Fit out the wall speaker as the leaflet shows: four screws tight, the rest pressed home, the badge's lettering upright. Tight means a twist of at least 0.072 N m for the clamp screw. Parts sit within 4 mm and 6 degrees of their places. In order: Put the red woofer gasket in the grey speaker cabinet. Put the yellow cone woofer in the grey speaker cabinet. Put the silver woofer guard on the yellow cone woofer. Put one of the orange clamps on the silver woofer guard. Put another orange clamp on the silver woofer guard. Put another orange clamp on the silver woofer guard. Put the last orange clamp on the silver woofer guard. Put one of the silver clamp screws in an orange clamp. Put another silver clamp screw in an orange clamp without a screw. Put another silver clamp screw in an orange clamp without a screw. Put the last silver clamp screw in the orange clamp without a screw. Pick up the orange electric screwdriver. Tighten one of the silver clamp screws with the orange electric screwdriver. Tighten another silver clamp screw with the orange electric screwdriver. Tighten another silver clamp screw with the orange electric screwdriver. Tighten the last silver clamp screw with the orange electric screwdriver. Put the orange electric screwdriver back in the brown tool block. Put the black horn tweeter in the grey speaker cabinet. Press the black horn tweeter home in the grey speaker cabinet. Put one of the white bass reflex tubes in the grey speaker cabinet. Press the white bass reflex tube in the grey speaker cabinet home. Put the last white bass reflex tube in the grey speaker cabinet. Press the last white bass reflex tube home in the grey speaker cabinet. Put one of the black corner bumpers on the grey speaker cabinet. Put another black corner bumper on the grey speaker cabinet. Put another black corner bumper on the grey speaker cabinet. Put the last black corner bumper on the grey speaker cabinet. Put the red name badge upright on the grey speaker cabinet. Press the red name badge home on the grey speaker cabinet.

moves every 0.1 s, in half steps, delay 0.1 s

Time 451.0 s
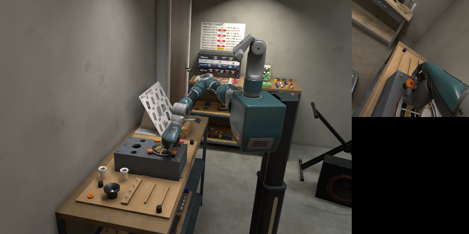C522 R501669559496600497461496408012t518528606i517565608m507545563r490542556l478542551e548604653

hold
hold
R502504497
R504510498
R504512498
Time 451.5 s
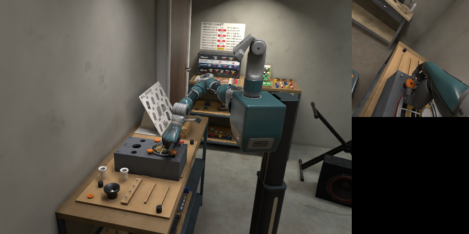C522 R501669559496600497461496408012t518528606i517565608m507545563r490542556l478542551e548604653

R502510497
R501506496
hold
Rt499506498i502490495r500501500
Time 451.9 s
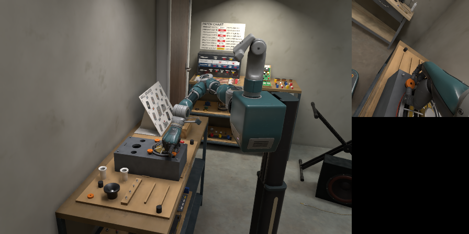C522 R501671559496600497461496408012t518528606i517565608m507545563r490542556l478542551e548604653

hold
hold
Rt500503499i501495498
Rt501500500i499500500r500499500
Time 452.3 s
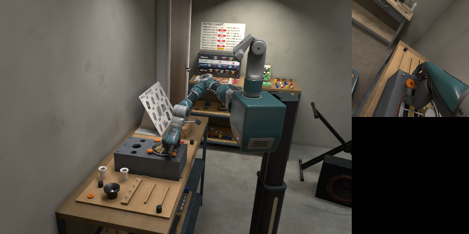C522 R501671559496600497461496408012t517528607i518565608m507545563r490543556l478542551e548604653

Rt501499500i500501500
Rt500498500i500502500
Rt499497500i500502500
Rt499497500i499503500
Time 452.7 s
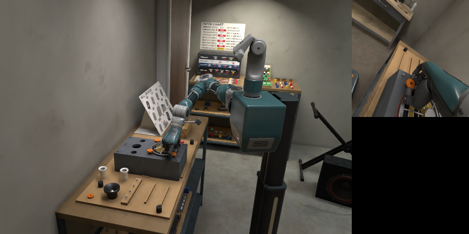C522 R501671559496600497461496408014t518527607i517566609m507545563r490542556l478542551e548604653

Rt499493500i499507499m500499504r500499503l501498502
Rt499495500m500498507r500499504l501498505
Rm500498508r500497505l500499504
Rm500500506r500499506l500499503
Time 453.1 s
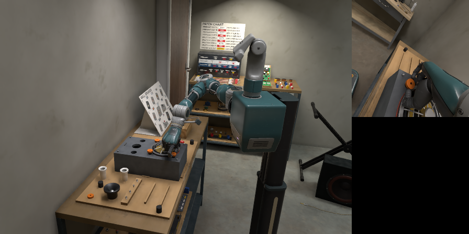C522 R501671559496600497461496408022t517521607i517572608m507544566r490541558l479540553e548604653

R502492497t500499500m500501504l500500503
R501476498500502500500m500501503r500501503l500500503
R494456495502506501500r500500502
R478440485503512502500r500500502l500500502
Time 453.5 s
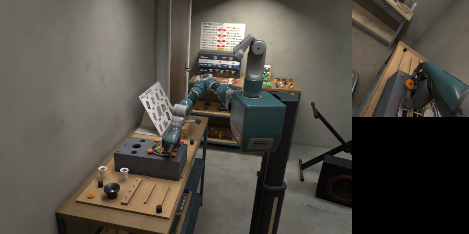C522 R501670559496600497460496408024t517519607i516574608m507544573r490540564l478540557e548604653

R455448470502516504500
R425476456502516504500e420488465
R406506448503516502500l501500501e402492450
R397524444505514504500e398498442
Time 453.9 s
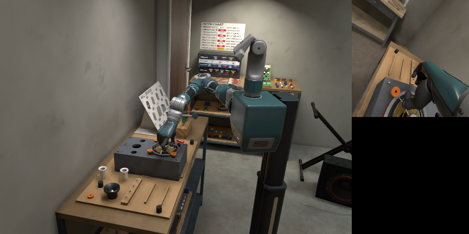C522 R492661555494600499452496413024t517519607i516574608m507544574r490540566l478540559e540602650

R398532442505514504500
R401534445503514505500
R401534448503516505500
R401536448502516504500
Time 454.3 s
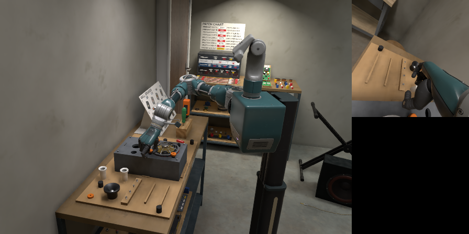C522 R471666544493600503443498418024t517519607i516574608m507544574r490540566l479540559e520603637

R401538445502514504500
R400540446503514505500e437520415
R398538448503514505500e443520411
R396536451503514505500e448518408
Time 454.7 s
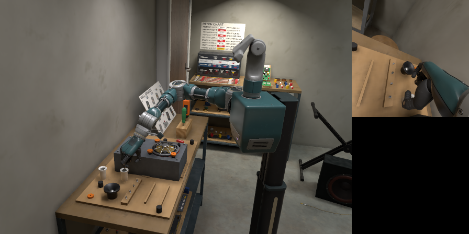C522 R450674533491599506435499424024t517519607i516574608m507544574r490540566l479540559e506607621

R396536451505514504500
R395534453505514504500
R397536449503514505500
R396538448503514505500
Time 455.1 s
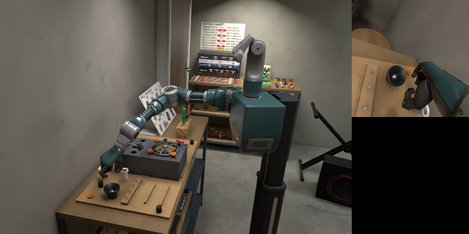C522 R429681524491599509428500430024t517519607i516574608m507544574r490540566l479540559e496611602

R412546453503514502500
R435558466503514502500
R464560482502510504500
R487546494502506504500
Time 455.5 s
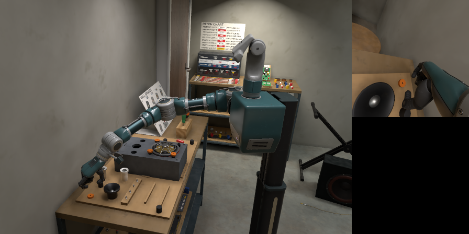C522 R411690515491599512422501438024t517519607i516574608m507544574r490540566l479540559e492619579

R499526502502504504500
hold
R504504498
hold
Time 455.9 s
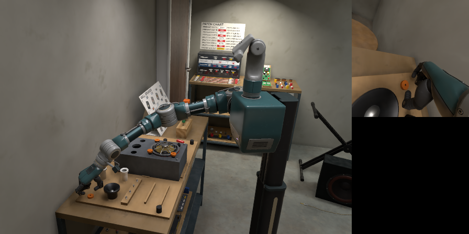C522 R408696514490599513420500440024t517519607i516574608m507544574r490540566l479540559e493623573

hold
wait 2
R504498501
R506498502
hold
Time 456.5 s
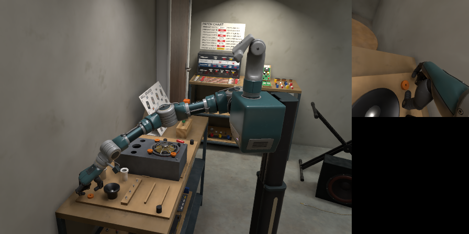C522 R409696514490599514420500440024t517519607i516574608m507544574r490540566l479540559e493623573

hold
hold
R502512497
R502524497e505512481
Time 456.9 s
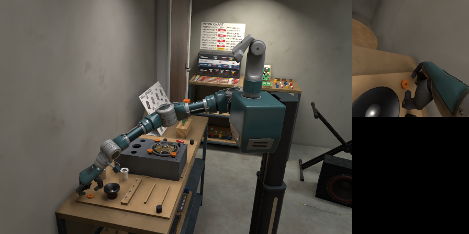C522 R409696515490599514420500440024t517519607i516574608m507544574r490540566l479540559e493623574

R504530498e505514478
R503522500
hold
R504504498
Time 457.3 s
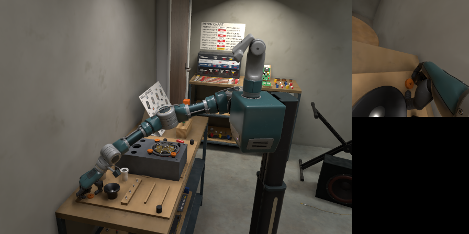C522 R409702515490599514420500440024t517519607i516574607m507544574r490540566l479540559e494625571

hold
Rt500502500i500498501
Rt500504500i500495501
Rt500504500
Rt501504500i501495500
Rt501503500i501494500
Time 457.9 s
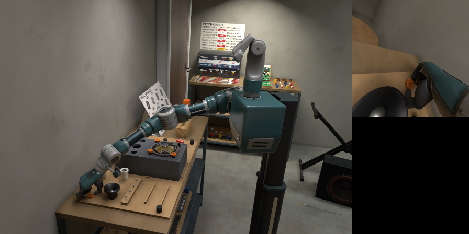C522 R408702514489599513420499440020t517522607i517571608m507544574r490540566l479540559e494625571

hold
Rt500502500i501495500
Rt500502500i501495500
Rt500503500i501495500
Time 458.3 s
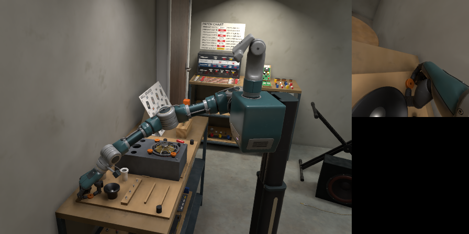C522 R408702514489599513420500440015t518525607i518566608m507544574r490540566l479540559e494625571

Rt500500499i500499499
Rt500503498i500497498m500500499r500500498l500500499
Rt500506497i501494497m500500497r500500497l500500497
Ri501493497
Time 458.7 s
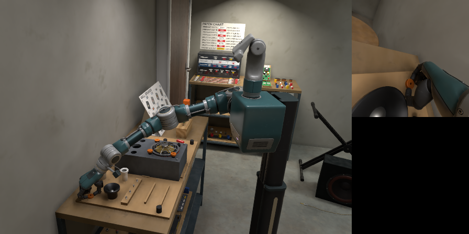C522 R409702514490599513420500440013t517526606i518565607m507544574r490540566l479540559e494626571

Rt500507498i501492498m500500497r500500497
R506496499m500500497r500500497l501501498
R506484499m500500497l501501498
R504472498t501507497m500500497r500500497l501501498
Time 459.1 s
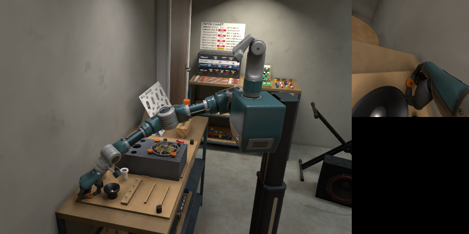C522 R409702514490599514420500440011t517528607i518564608m507544570r490540562l479540556e494625571

R502462497m500500497l500500498
R504464498m500500497r500501497l500500498
R504478498
R504490498i501491496m500500497r500501498l500501498
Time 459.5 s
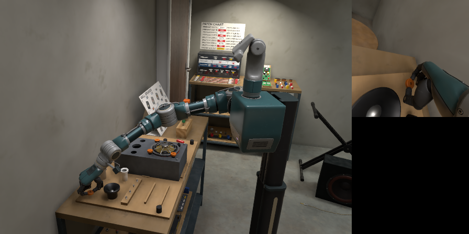C522 R409696514490599514420500440011t518528607i518564608m507544566r490540559l479541554e493622574

hold
Rm500501498r500501498l500501498
hold
R503490500
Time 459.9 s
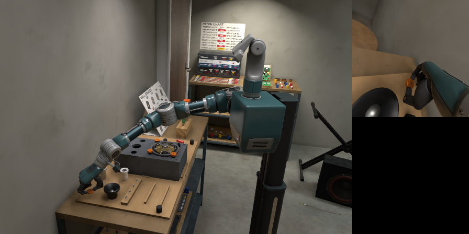C522 R409695514490599514420500440011t518528607i518564608m507544563r490541557l478542551e493622574

R503476500500496500500r499502499
R510450503500490500500
R520424510500484500500
R536408526500480500500e496446573
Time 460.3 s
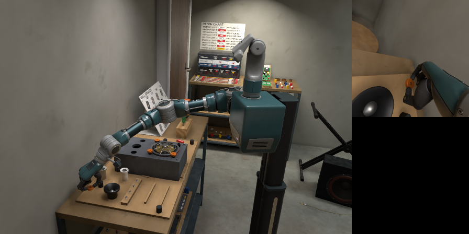C522 R410689515489599513423500437012t518528607i518564608m507545563r490543556l478542551e492619577

R556410542500478500500
R575428557501476498500
R589452562501476498500
R593472566500478497500
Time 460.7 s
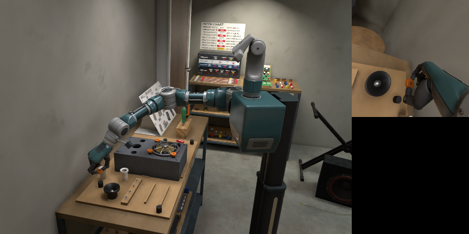C522 R421673524486598512433500426012t518528607i518564608m507545563r490543556l478542551e494609596

R598482570500480497500e547486606
R598488572500480497500e553486601
R599490571501480498500e560488595
R599490568501480498500e565488589
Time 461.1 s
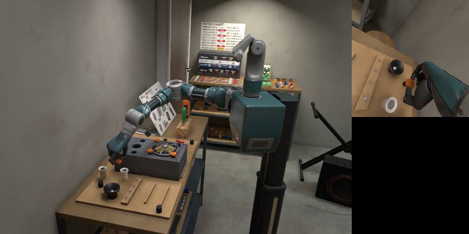C522 R440669538485598509445499417012t518528607i518564608m507545563r490543556l478542551e503605618

R599486568501480498500
R598486570500480497500
R597486571500480497500
R597488571500480497500
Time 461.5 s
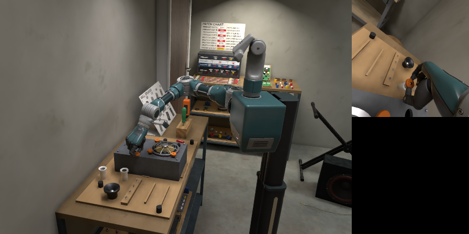C522 R459666552484598507456500410012t518528607i518564608m507545563r490543556l478542551e518603635

R597488571501480498500
R597490571501480498500
R595490570501480498500
R596490568500482497500
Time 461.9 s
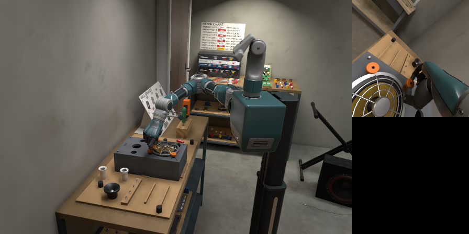C522 R478664566483598505469500405012t518528607i518564608m507545563r490543556l478542551e538603649

R596488568500482497500
R596488568501480498500
R595492567500480500500
R582508557500482500500e612500510
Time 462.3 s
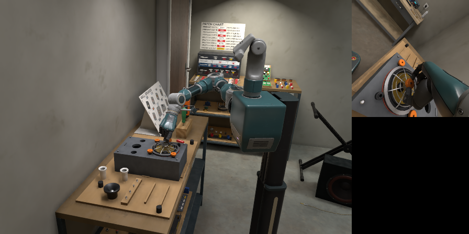C522 R496661580482598503482500402012t518528607i518564608m507545563r490543556l478542551e562602657

R561530546500482497500
R537542527500484497500
R516538512501490498500
R506524502501496498500
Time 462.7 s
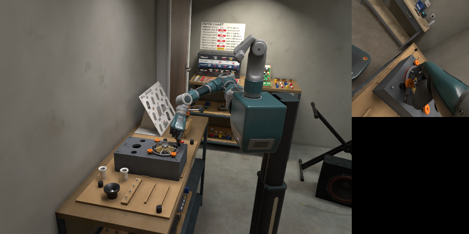C522 R507667588482598500493499400012t518528607i518564608m507545563r490543556l478542551e578602658

R501510498
R501502498
hold
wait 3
R498500496
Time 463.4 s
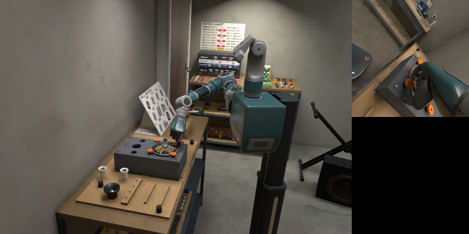C522 R508669588483599501494500400012t518528607i518564608m507545563r490543556l478542551e578602658

hold
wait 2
R502498497
hold
R501500498
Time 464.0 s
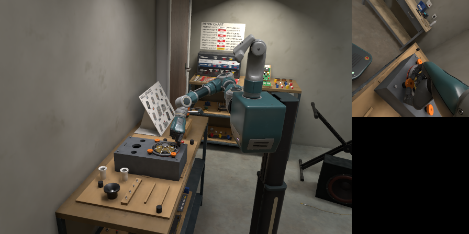C522 R507669588483599501494500400012t518528607i518564608m507545563r490543556l478542551e577602658

R503506500
R503510500t499507496
R503510500
R501506498
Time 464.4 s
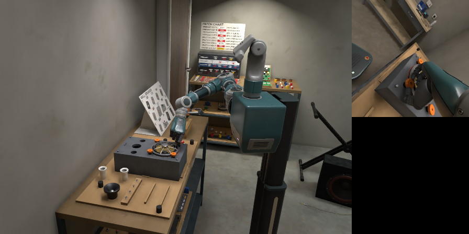C522 R507670588483599501494500400012t518528607i518564608m507545563r490543556l478542551e577602658

hold
R502500497
hold
hold
hold
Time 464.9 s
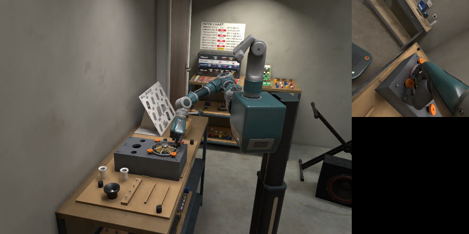C522 R507671588483599501494500400012t517528607i518564608m507545563r490543556l478542551e577602658

Rt500505498i501493498
Rt500502499i500498499
Rt500499500i500501500
Rt500498500
Rt500497500i500502499
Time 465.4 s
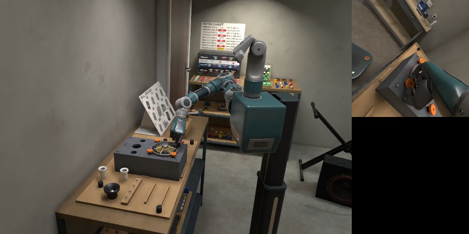C522 R507671588483599501494500400013t517527607i517566608m507545563r490543556l478542551e577602658

Rt500497500i500502499
Rt499494500i499506500m500500502r500499501l500499501
Ri499507500m500499506r500499502
Rr500498506l501498505
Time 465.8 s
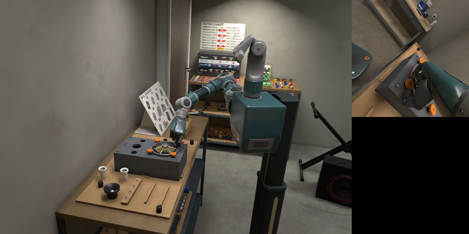C522 R507671588483599501494500400020t517522607i517569608m507545564r490543556l478541551e577602658

Rm500500506r500499504l501499504
R501498498t501504499i501497500m499500507r500498508l501498507
R501484496500498500500t501506499i501495500
R496468492
